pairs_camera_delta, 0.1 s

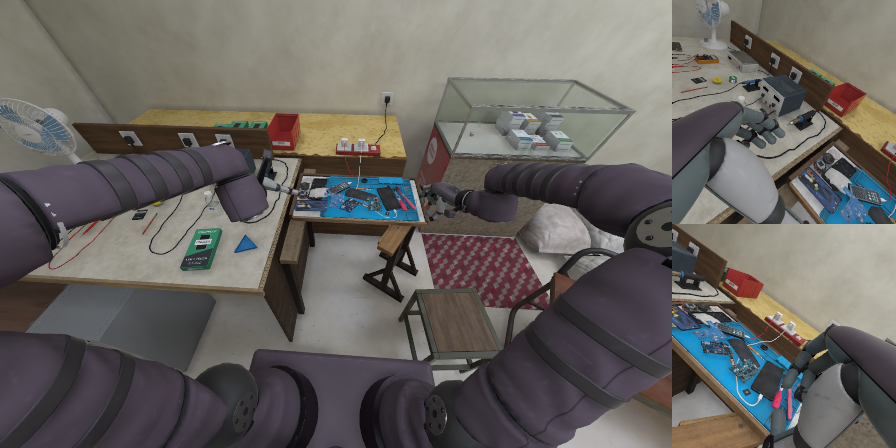R 303 -54 783, -23 39 89, -25 -91 34, 12, tips 15 20 121, 16 60 122, 6 35 79, -9 32 70, -22 32 63. L -169 -109 661, 42 -6 90, 86 33 -38, 114, tips 15 24 137, 21 -109 141, 4 -109 141, -13 -110 136, -28 -111 118. Camera 752, 0 -66 -75

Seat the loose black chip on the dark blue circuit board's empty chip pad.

R: position x=-16 y=-8 z=+45 rotation rx=+3.4 ry=+0.4 rz=-17.7 grip=-1 thumb thumb_x=+1 thumb_y=+2 thumb_z=+0 index index_x=+0 index_y=+0 index_z=+0 middle middle_x=+0 middle_y=+0 middle_z=+1 ring ring_x=+1 ring_y=+0 ring_z=+1 little little_x=+0 little_y=+0 little_z=-1 | L: position x=+0 y=+0 z=+0
